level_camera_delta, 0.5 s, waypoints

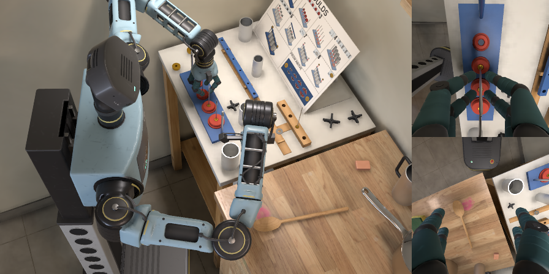R 129 1299 737, 0 100 0, -2 0 100, 112, tips 19 -66 131, 19 66 131, -19 66 131, -19 -66 131. L 1 1470 1114, 0 100 0, 93 0 38, 13, tips 18 15 131, 19 -15 131, -19 -14 131, -19 14 131. Base. Camera 1550, 0 85 53, 100 0 0

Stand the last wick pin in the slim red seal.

R500500500500500500500 L519364491500500500501t500500500i500500500m500500500r500500500 B500500500
